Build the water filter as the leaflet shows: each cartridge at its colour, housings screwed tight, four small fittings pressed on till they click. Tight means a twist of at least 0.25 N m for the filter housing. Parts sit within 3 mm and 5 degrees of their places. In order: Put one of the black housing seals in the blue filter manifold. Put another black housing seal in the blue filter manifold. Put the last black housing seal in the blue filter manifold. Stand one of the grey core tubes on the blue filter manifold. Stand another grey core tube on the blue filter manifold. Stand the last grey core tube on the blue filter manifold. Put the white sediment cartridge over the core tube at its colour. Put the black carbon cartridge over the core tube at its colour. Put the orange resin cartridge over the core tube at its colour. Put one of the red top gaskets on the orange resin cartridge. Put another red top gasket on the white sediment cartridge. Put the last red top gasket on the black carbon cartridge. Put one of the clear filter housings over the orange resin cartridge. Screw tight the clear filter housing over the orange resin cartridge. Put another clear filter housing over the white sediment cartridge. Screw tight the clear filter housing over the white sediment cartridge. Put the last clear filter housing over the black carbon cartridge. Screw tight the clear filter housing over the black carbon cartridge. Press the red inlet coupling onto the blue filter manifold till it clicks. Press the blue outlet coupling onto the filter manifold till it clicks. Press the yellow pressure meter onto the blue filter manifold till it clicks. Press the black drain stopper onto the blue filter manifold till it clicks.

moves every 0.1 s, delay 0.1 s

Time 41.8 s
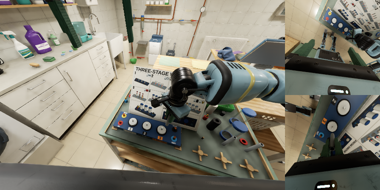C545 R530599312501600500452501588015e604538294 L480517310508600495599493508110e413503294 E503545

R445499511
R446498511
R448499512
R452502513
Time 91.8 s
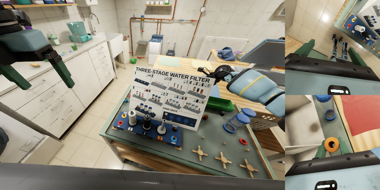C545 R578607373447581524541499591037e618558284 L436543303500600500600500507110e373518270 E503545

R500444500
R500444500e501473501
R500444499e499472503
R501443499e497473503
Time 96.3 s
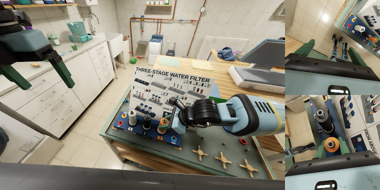C545 R524609311447581524540500592037e627553276 L436543303500600500600500507110e373518270 E503545

hold
hold
R500500500500500500514
R500500500500500500511
hold
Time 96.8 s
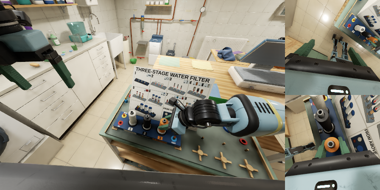C545 R524610311447581524540500592044e627553276 L436543303500600500600500507110e373518270 E503545

hold
R499494500
R499484499
R499473499
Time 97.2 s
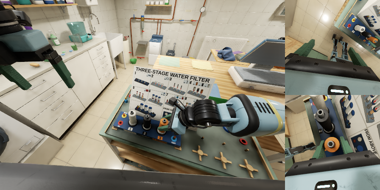C545 R524609311446581524540500591048e627553276 L436543303500600500600500507110e373518270 E503545

R500466499
R510466499499502499500
R527475498498505498500e517482479
R543486495498507497500e524487466
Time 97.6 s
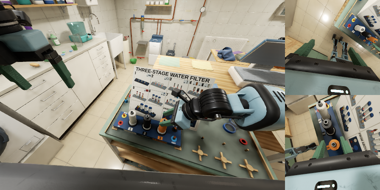C545 R526596310447581524542500591048e629547275 L436543303500600500600500507110e373518270 E503545

R552495492498507496500e528494456
R555500490498507496500e526499451
R554500493498508496500e521499452
R553502495497508496500
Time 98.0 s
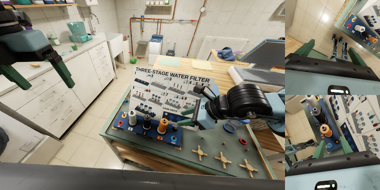C545 R546592308454585527551500586048e640543257 L436543303500600500600500507110e373518270 E503545

R555501496497508496500
R557501495497508496500
R557500493497508496500
R556501492497507497500
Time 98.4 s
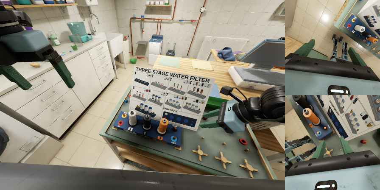C545 R570592306462588529561500579048e647544237 L436543303500600500600500507110e373518270 E503545

R555501493497507497500
R554501494497508496500
R555499495497508496500
R555500495497508497500e499503476
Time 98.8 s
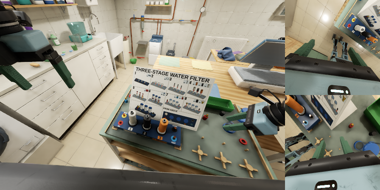C545 R594593303470591529569500572048e648545220 L436543303500600500600500507110e373518270 E503545

R554502494496508497500e499505479
R553508494496508497500e498504485
R550513494497508497500e498502488
R544525494496508497500
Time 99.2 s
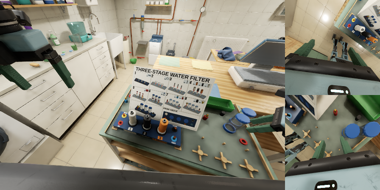C545 R617593301477593528577501563048e648546210 L436542302500600500600500507110e373518270 E503545

R536535496496508497500
R524545497496508497500
R512550499497507497500
R504545500497506497500
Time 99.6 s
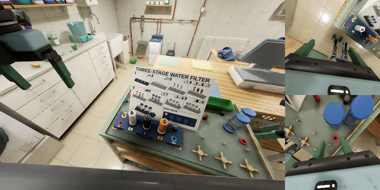C545 R633608299483596524584501554048e647546209 L436542302500600500600500507110e373518270 E503545

R501534499498504498500
R501520499499503499500
R500510500
hold
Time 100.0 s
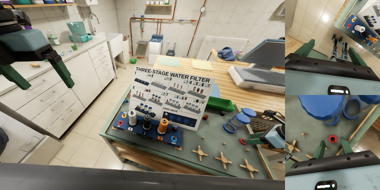C545 R634623298487597522588500548048e648546213 L436543302500600500600500507110e373518270 E503545

R499501500
hold
hold
hold
R500508499
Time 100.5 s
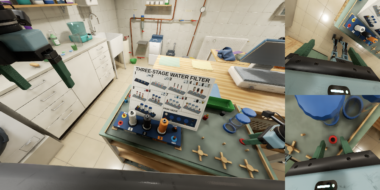C545 R634624299488597522588500548048e648546214 L436543302500600500600500507110e373518270 E503545

R499515499
R499516500
R500512501501499500500
R500507500
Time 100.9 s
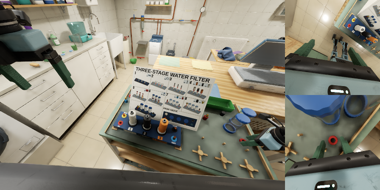C545 R634629298488597522588500548048e648546215 L436543302500600500600500507110e373518270 E503545

R500504499
R499501500
hold
hold
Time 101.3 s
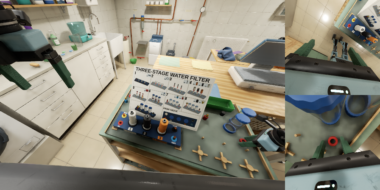C545 R634631298488597523587500548048e648546216 L436543302500600500600500507110e373518270 E503545

R500500500500500500476
hold
hold
hold
hold
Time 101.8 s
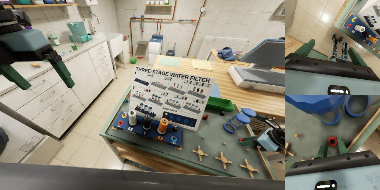C545 R633631298488597523587500548031e648546216 L436543302500600500600500507110e373518270 E503545

hold
hold
R500500500500500500490
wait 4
R501487500
R500472500
R498458500e499499486
R493450500e499502488
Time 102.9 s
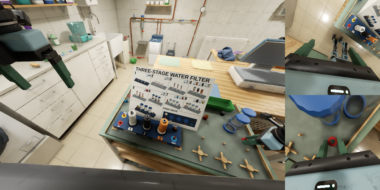C545 R634625298488597523588500548031e648546213 L436543302500600500600500507110e373518270 E503545

R483449501
R472455502
R460467504
R451476507
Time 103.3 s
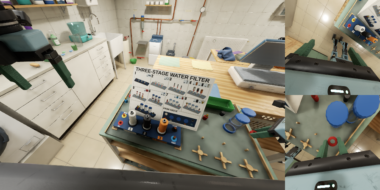C545 R627605299488597523588500548031e648546210 L436543303500600500600500507110e373518270 E503545

R446486507
R444493507
R444495506
R444494506
